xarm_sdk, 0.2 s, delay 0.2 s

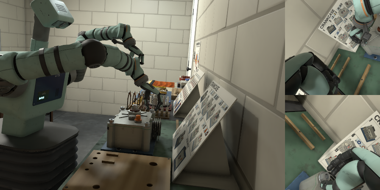R 496 192 986, 0 0 -100, 98 19 0, 22, tips 13 22 105, 18 57 105, 3 57 105. L 362 360 1141, 0 0 -100, -98 20 0, 0, tips 18 -37 67, 14 -40 105, 5 -37 62. Camera 741 -872 1241, -26 95 -18, 96 28 6
right.set_servo_cartesian([495.9, 191.7, 986.1, 180.0, 0.0, 101.1])
right.set_gripper_position(230)
right.move_thumb(12.6, 22.2, 104.5)
right.move_index(17.7, 56.7, 105.2)
right.move_middle(3.3, 56.6, 105.4)
left.set_servo_cartesian([361.7, 360.3, 1141.4, 180.0, 0.0, -101.4])
left.set_gripper_position(0)
left.move_thumb(17.9, -36.9, 67.4)
left.move_index(14.5, -39.9, 104.5)
left.move_middle(4.9, -36.8, 62.5)

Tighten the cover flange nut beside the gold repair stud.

right.set_servo_cartesian([494.4, 192.1, 981.2, 180.4, -0.4, 136.5])
right.set_gripper_position(234)
right.move_thumb(12.6, 22.0, 104.9)
right.move_index(17.5, 57.4, 105.3)
right.move_middle(3.0, 56.0, 105.9)
left.set_servo_cartesian([362.1, 360.2, 1141.1, 179.9, 0.0, -101.4])
left.move_thumb(17.9, -36.9, 67.5)
left.move_index(14.2, -40.4, 104.8)
left.move_middle(4.9, -37.1, 62.2)
